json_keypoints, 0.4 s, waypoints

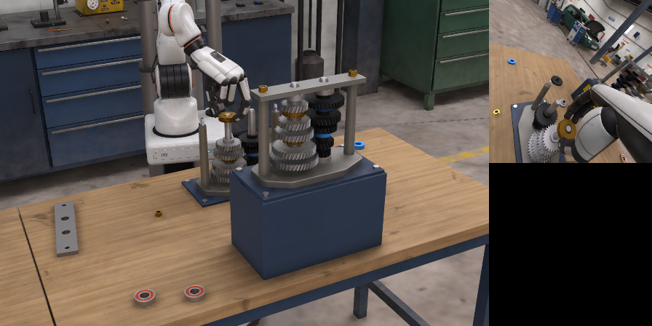R 467 131 1033, 0 0 -100, 55 84 0, 42, tips 22 33 176, 34 96 178, 9 97 178, -14 61 80, -31 59 72. Base. Camera 2159 -73 1676, -90 13 -43, 16 99 -2
{"arm": {"points": [466.9, 130.9, 1153.0, 449.8, 105.3, 1033.0, 483.8, 156.9, 1033.0], "thumb": [21.8, 33.1, 176.4], "index": [33.7, 95.6, 177.6], "middle": [8.7, 96.9, 177.7], "ring": [-14.3, 61.2, 79.7], "little": [-30.9, 59.0, 72.3]}, "base": [0.0, 0.0, 0.000]}

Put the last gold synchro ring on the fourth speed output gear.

{"arm": {"points": [466.1, 131.8, 1145.0, 453.6, 111.1, 1025.1, 480.0, 151.1, 1025.0], "thumb": [24.6, 69.8, 165.3], "index": [31.5, 78.1, 172.6], "middle": [8.4, 79.2, 171.4], "ring": [-14.7, 60.9, 79.7], "little": [-30.1, 58.5, 72.8]}, "base": [0.1, 0.0, 0.000]}
